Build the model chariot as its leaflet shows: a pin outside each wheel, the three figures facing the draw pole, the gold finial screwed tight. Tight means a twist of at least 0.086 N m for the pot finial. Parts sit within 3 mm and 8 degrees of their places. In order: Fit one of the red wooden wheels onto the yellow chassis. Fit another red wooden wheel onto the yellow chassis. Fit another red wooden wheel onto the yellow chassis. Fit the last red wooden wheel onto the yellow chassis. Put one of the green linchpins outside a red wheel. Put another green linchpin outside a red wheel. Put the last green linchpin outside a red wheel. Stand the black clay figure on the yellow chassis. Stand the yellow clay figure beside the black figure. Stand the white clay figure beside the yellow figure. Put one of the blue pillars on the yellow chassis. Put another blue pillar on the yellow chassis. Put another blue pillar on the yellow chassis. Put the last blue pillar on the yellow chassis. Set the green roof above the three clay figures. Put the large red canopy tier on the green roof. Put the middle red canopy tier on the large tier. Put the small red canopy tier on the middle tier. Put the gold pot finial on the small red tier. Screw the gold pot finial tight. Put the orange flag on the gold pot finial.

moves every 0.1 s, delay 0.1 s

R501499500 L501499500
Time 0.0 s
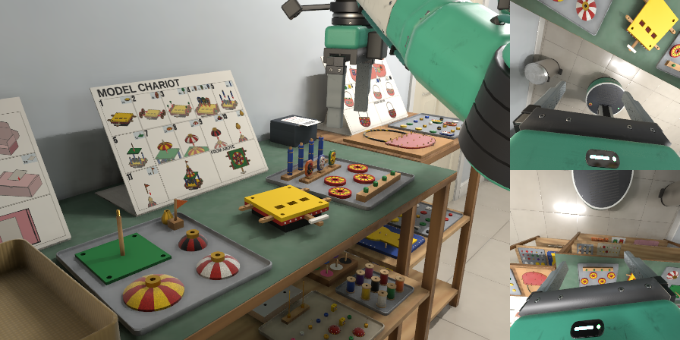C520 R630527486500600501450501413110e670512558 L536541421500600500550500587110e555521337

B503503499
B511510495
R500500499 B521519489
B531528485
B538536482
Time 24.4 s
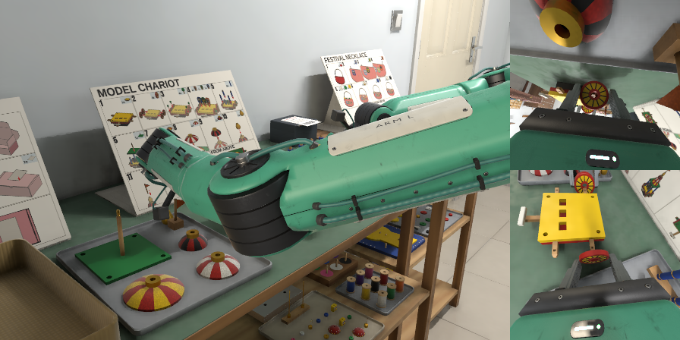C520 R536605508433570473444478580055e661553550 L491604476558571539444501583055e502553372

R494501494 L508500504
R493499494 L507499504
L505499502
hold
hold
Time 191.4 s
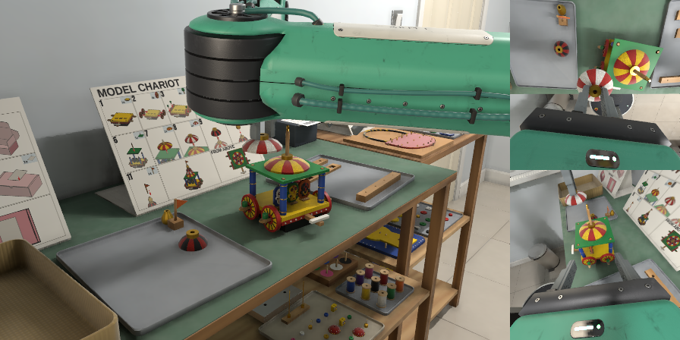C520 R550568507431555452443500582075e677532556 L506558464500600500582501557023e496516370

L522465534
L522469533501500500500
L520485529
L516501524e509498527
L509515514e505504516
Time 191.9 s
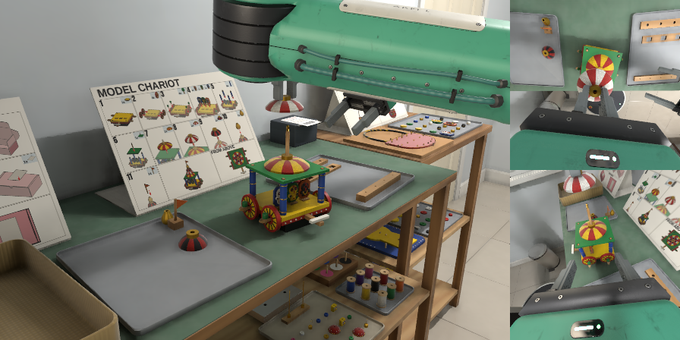C520 R550568507431554452443500582075e677533556 L517545481500600500582500557023e501508389

L503518505
L501513499
hold
hold
hold
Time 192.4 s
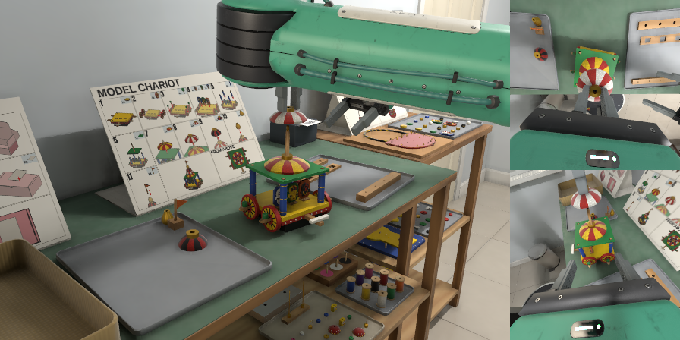C520 R550568507431554452443500582075e677533556 L519551484500600500582500557023e502510393

hold
hold
L499499497
hold
hold
hold
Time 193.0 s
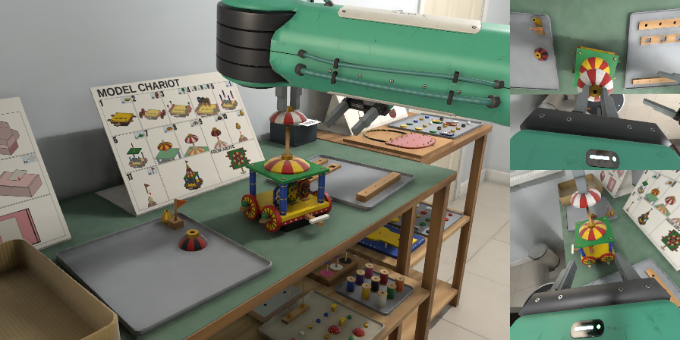C520 R550568507431554452443500582075e677533556 L519551483500600500582500557023e502510393

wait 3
L500503498
L500507498
L500508498
L500506499
hold
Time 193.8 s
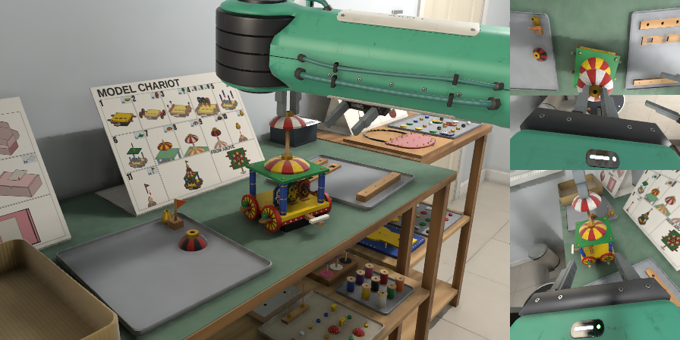C520 R550568507431554452443500582075e677533556 L518554483500600500582500557023e502512392

hold
L501499498
hold
L500501498
L500509498
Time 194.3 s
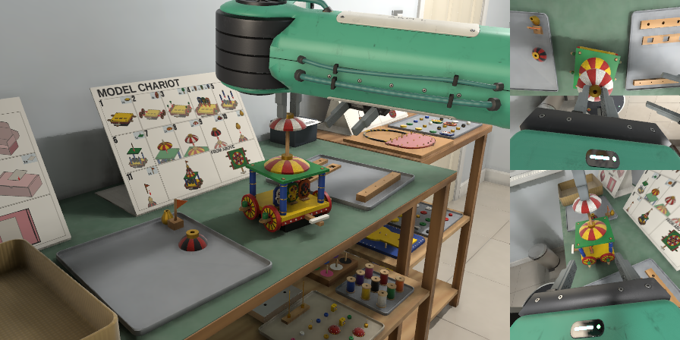C520 R550568507431554452443500582075e677533556 L519555483500600500582500557023e502512392

L500518498
L500526499
L500529499
L501525498
L501518498
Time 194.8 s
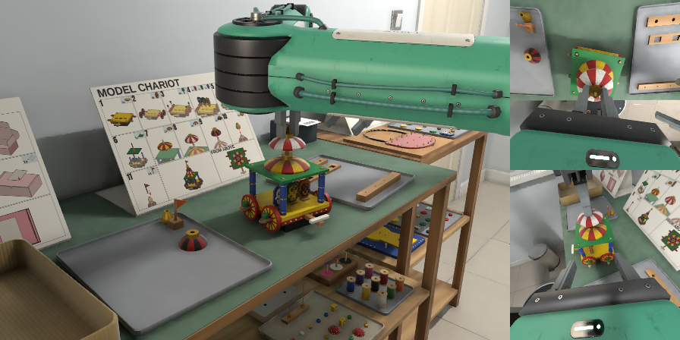C520 R550568507431554452443500582075e677533556 L519566483500600500582500557023e502518392

L500508498
L500502499
hold
hold
L501499498500500500519
hold
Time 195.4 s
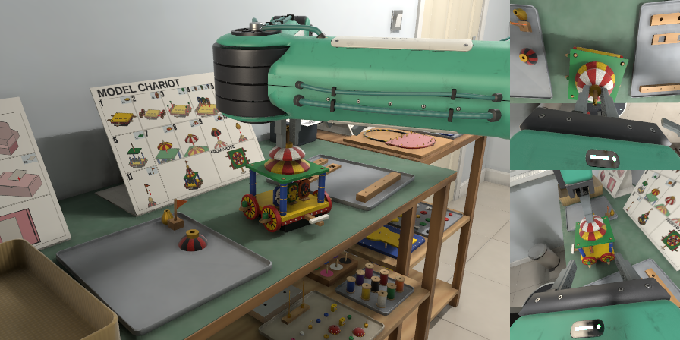C520 R550568507431554452443500582075e677533556 L518570483500600500582500557023e501521392

hold
L500499499
hold
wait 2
L500487498e501490502
L500473498
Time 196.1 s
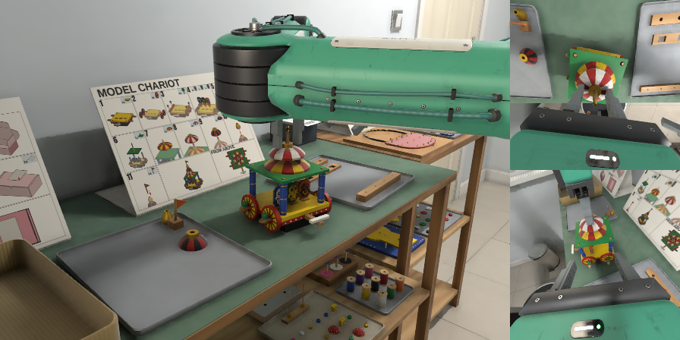C520 R550568507431554452443500582075e677533556 L519570483500600500582500557042e501521392

L499458498
L496455495
L483471487
L470493478
L463514473e491508475
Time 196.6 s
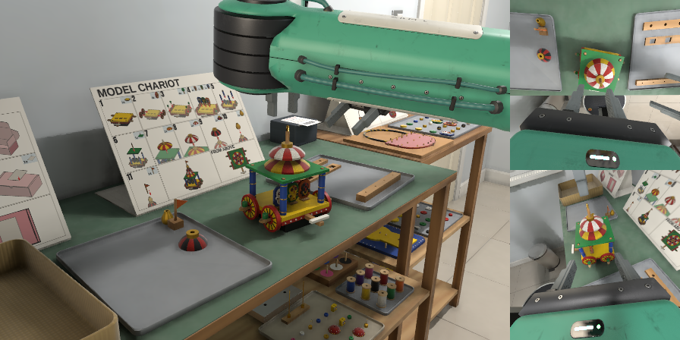C520 R550568507431554452443500582075e677534556 L514553480500600500582500557042e501512390

L464525473e491513472
L466529474e493515475
L466531474e494518476
Re498503500 L466530475e497516478
L465529475
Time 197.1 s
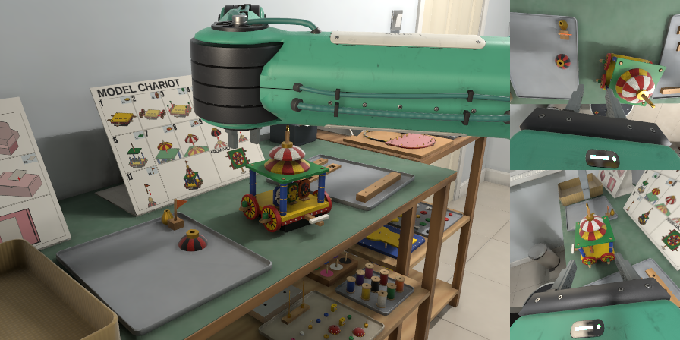C520 R550567507431554452443500582075e677533556 L495566467500600500582500557042e497519376

L465531474
L466529475
L469531476
L474531480
L481532485
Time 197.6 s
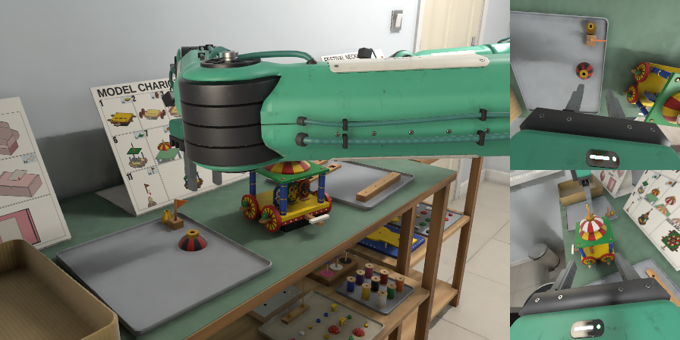C520 R550568506431555452443500582075e677533556 L477583455500600500582499557042e495526364

L488532490e501513498
L494528494e501511501
L498521497e501509503
L500512499
L500503500
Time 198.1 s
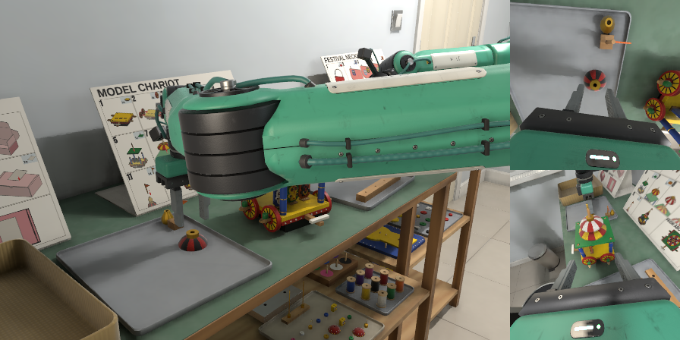C520 R550568507431554452443500582075e677533556 L472598452500600500582500557042e496533362

hold
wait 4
L502499500
hold
hold
hold
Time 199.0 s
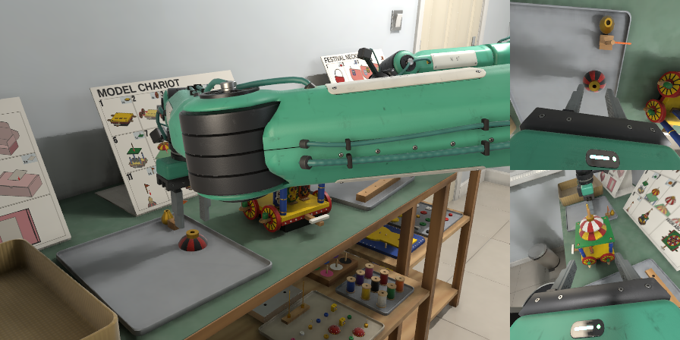C520 R550568507431554452443500582075e677533556 L472598452500600500582500557042e496533362

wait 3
L501506499
L501513498499500500500
L500515498
L500511499
L501506499
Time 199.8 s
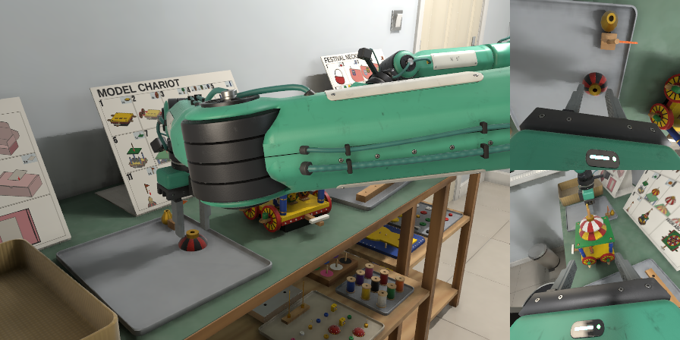C520 R550568507431555452443500582075e677533556 L472603452500600499582500557042e496535363

hold
L501499499
L501499499501500500460
L501499499500500500460
L501499499500500500460
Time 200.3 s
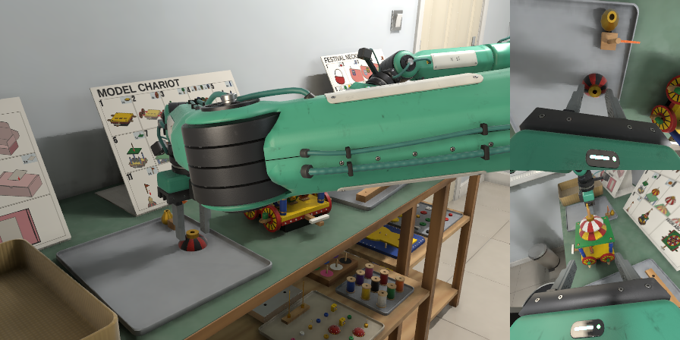C520 R550568507431554452443500582075e677533556 L472604452500600500582500557030e496536363

hold
hold
hold
L502486500
L504471502
L510458507e498480504
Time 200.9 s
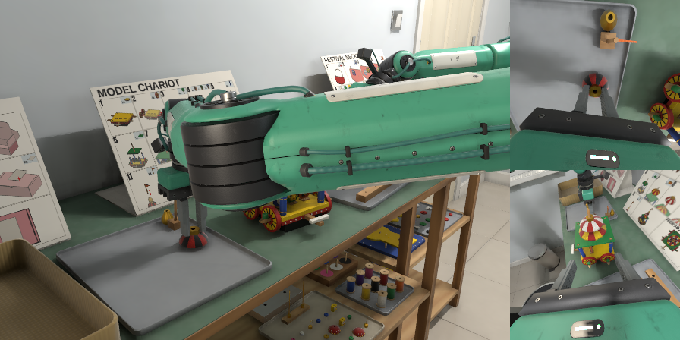C520 R550568507431555452443500582075e677533556 L472601452500600500582500557023e496536363

L517453511
L525454517
L531457521
L533461522
L533462522e502483522
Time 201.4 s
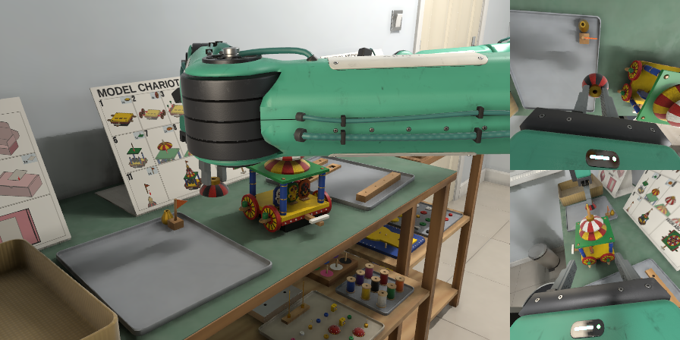C520 R550568507431554452443500582075e677533556 L484578460500600500582500557023e496526367

Re497500500 L534462522e503481524
L535462522e505480526
Re498503500 L534462523e506483527
L534460523e507483528
L534461522e508481527
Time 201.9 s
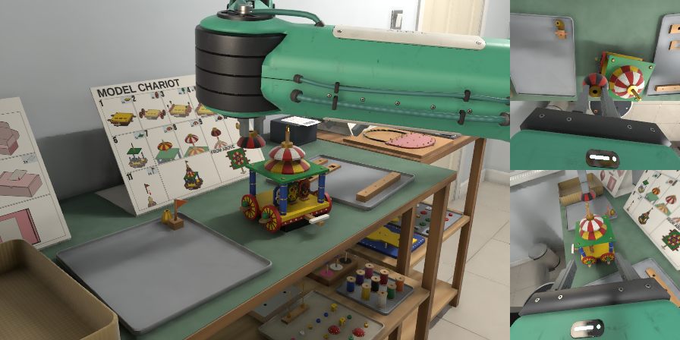C520 R550567507431554452443500582075e677534556 L502558472500600499582500557023e498516378

L534466521500500499500e510482529
L532475521
L528490518
L518507511
L508516504
